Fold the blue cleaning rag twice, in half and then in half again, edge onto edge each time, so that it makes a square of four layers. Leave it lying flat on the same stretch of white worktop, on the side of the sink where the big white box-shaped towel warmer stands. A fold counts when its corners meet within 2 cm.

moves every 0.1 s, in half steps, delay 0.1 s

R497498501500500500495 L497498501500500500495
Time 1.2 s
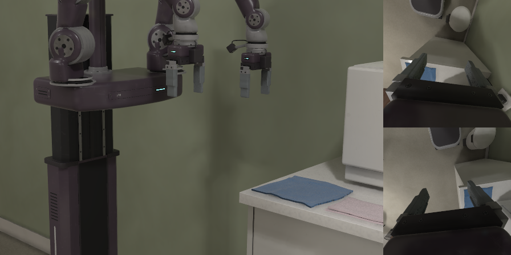C511 R497562676501600500568500573094e445460689 L549572737499600501568500573094e510460753

R507508499500492500500 L502506492500510500500
R522524495499478497493 L510520476498524499494
R535536493499468497500 L515528465498534499500
R539540493499466497494 L516530463498536499495
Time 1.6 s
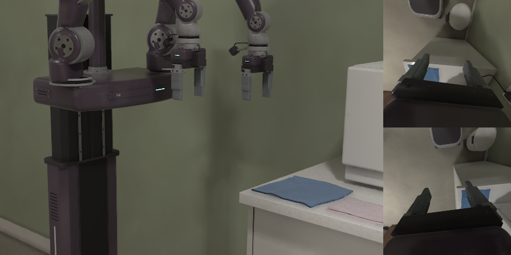C511 R501566675501600500557500582083e450463687 L551576733499600500578501562083e514463749

R537540493499466497500 L516530463496536498500
R535538493499466497495 L514530462497536496494
R534538494499466497500 L513530464497536496500
R534538494499466497494 L512530466496536498495
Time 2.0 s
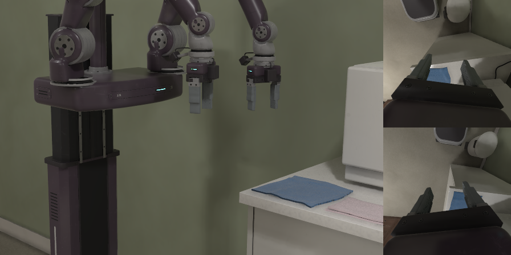C511 R509575674502600500535500594072e460469685 L555582725500600499592500539072e520468744

R537538493499466497500 L513530464498536499500
R537538493499466497495 L514530462498536499495
R537538493499466497500 L516530463496536498500
R537538493500466496495 L513528464496536498494
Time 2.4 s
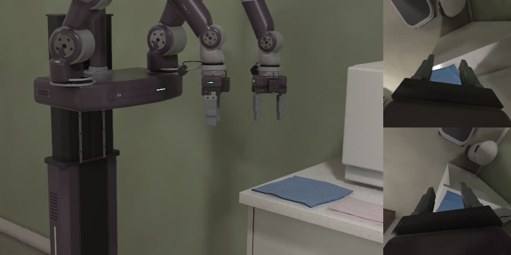C511 R518583673503600500511500599061e468476684 L559589717499600497599501513062e526474738

R536538495500466496500 L513528464497536496500
R534538494499464497494 L513528464497536496495
R535538493499464497500 L513530464496536498500
R537538493497466496495 L515530465496536498494
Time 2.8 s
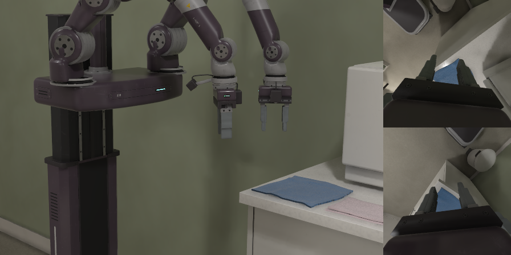C511 R526592671504600501485500599050e476485682 L562596710499600496599500486051e530481733

R537536493497468496500 L515530465496536498500
R535536493499466497494 L513528464498536499495
R535538493500466496500 L513528464499536497500
R537538493500466496495 L513528464497536496494
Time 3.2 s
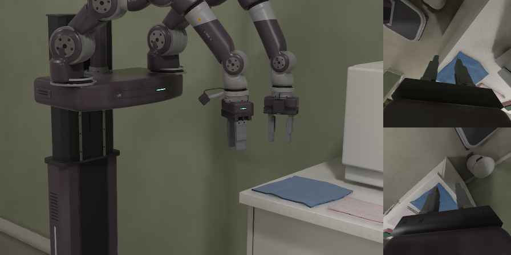C511 R534600670506600501461501592039e482494680 L566603702498600495592499460040e534489728

R537538493499466497500 L513528464496536498500
R537536493499466497495 L513528464496536498495
R534538494499466497500 L513530464496536498500
R537536493500466496500 L513530464496536498500
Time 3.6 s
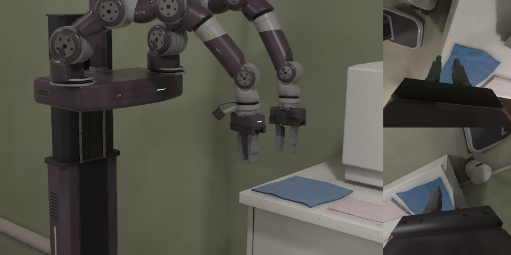C511 R542609669506600502439502579029e487506679 L570609694497600493578498437029e537497723

R525528494500474496500 L511520474499528497500
L503508488
R499500502
hold
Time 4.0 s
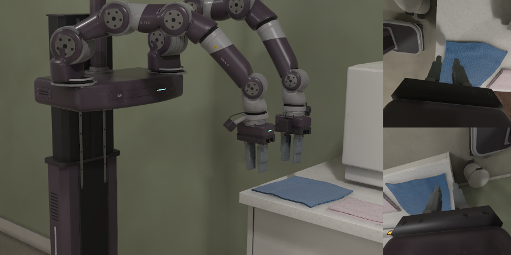C511 R546612668507600503430503572029e489511679 L572613691497600493569497428029e537502721

R497498501
L498498499
hold
R497496496 L496496498
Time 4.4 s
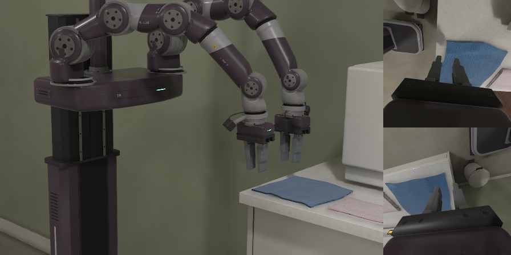C511 R546613668507600503430503572029e489511679 L572612691498600493570497428029e537502721

hold
hold
hold
hold
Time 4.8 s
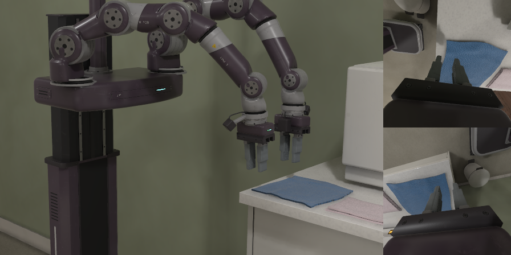C511 R546612668508600503430503572029e489511678 L571612691498600493570497428029e537501721

R504520502 L498520504
R507542504 L499542506
R505552503 L499552506
R504548502 L498550504
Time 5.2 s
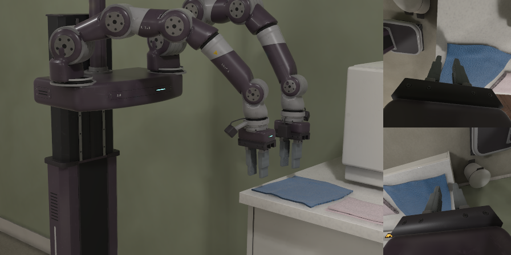C511 R548619668507600503430503572029e491518678 L572620692497600493570497428029e539507721

R499540502 L496540503498500499500
R496530503 L496530503
R495516502 L497516501
R495508502
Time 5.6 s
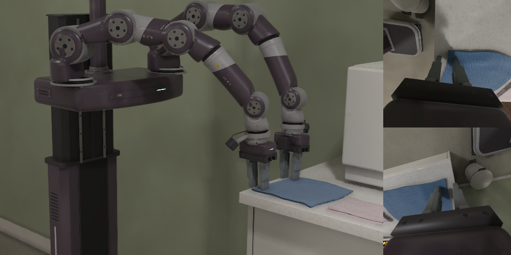C511 R548625668508600502431504572030e492523678 L572626692498600492570496428029e540512720

R496508500
hold
R496508500501500503490 L496506500502500501490
R496506500 L496504500
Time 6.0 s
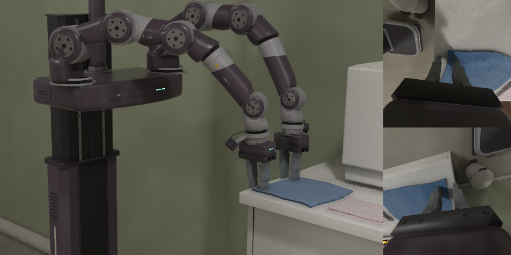C511 R548626668508600502431504572029e492524679 L572626692499600492570495428020e540512720

R496504500502500501481 L495504502501500503490
hold
R492506503501500503497
hold
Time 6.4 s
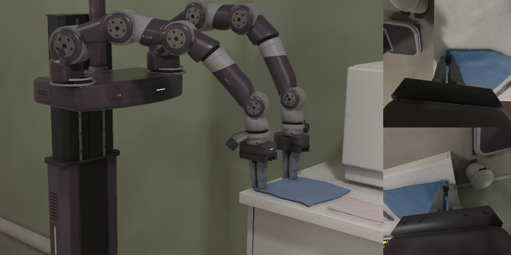C511 R548625668508600502431504572011e492524678 L572626692498600492570496428012e540512720

R495506502502500501495 L494504504502500501494
R495506502502500501495 L494504504502500501494
L497506501
hold
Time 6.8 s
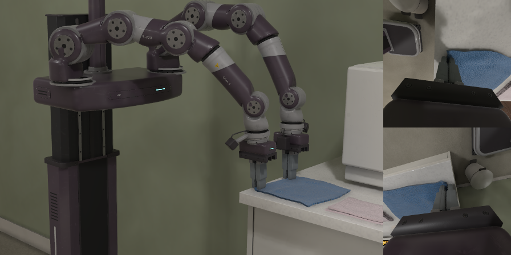C511 R548625668508600502431504572006e492524678 L572625692498600493570496428007e540512720

hold
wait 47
R490482506 L492482507
R485458513 L485458513
R484442514 L484442514
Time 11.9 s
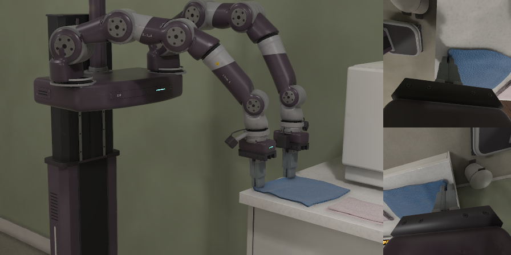C511 R547622669507600503431503572003e491519679 L571622693498600493570496428003e539508721

R482436514 L485436513
R483436512498498499500 L486436511
R489440508495498496500 L489438508498500499500
R497450501492500494500 L497448501496500498500
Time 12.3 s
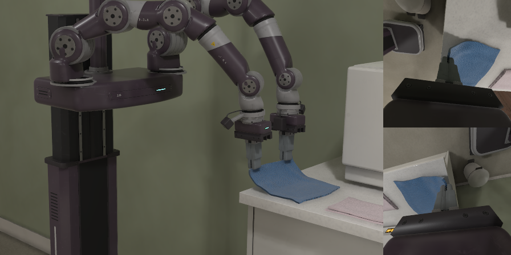C511 R545609672509600501430506571003e488506681 L568609695499600492570495429003e536496724

R504462491489500490500 L505462494495500496500
R518488478487500489500 L517490479495500496500
R527510469489500490500 L527510467495500496500
R520512477494500495500 L521512475
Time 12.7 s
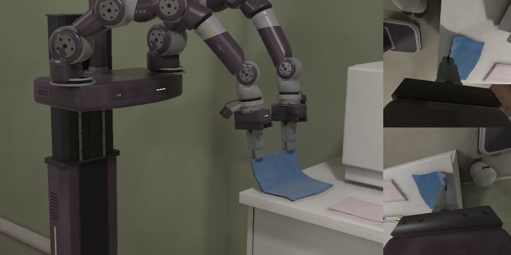C511 R548606668516598493431516571003e487504682 L572606691501599489570491429003e535496724

R507504490497500496500
R498498499 L496498500498500499500
hold
hold
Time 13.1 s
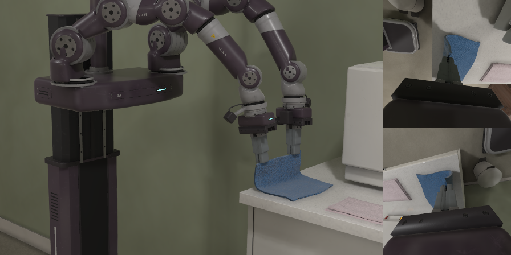C511 R550606667518598492431518570003e487505682 L573606690502599488570490429003e536496724

L498500499
hold
R507502490496500498500 L507502490499500497500
R525506472492500494500 L524504474497500496500
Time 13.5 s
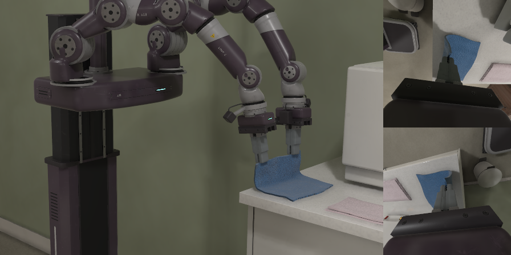C511 R550607666518598491431519570003e487505681 L574607689502599488570489429003e536497723

R539514457490500488500 L537512460495500496500
R544520451488500488500 L541520453495500496500
R542526451488500488500 L540526455495500496500
R539530457488500488500 L539528457495500496500
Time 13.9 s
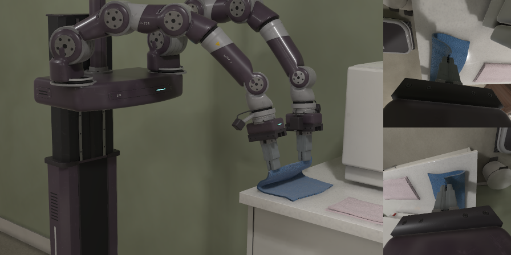C511 R559611657525596484433529568003e490515678 L583611681505599485569486429003e539507720

R535532461488500488500 L532532462495500496500
R529534468491500491500 L526534470495500496500
R518528478495502493500 L517528479
R507514490 L508514488
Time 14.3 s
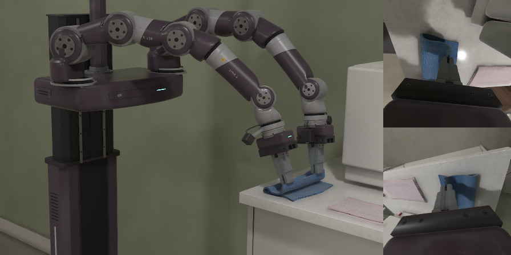C511 R566618650530593479435536567003e492526677 L589618674506598483569484429003e542519717

hold
hold
hold
hold
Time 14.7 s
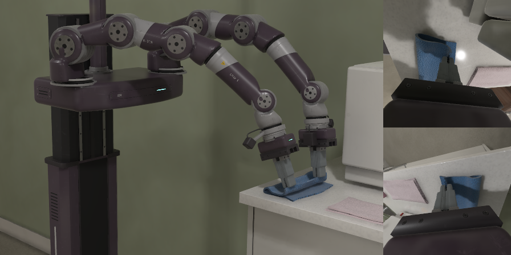C511 R566618650531592478436538567003e492527677 L590619674507598483569483430003e542520717

hold
L497498501
hold
hold
hold
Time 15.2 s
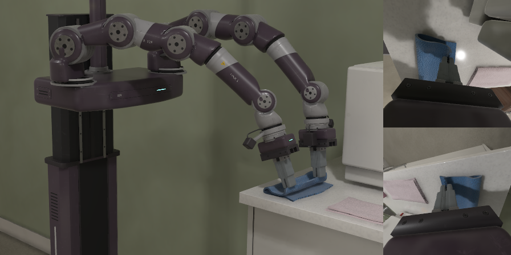C511 R566618650531592478436538567003e492527677 L590619674507598483569483430003e542520717

hold
R503502495 L499502497
R507506490 L502506496
R504512493 L501512498
R499516497500500500513 L501516498501500498513
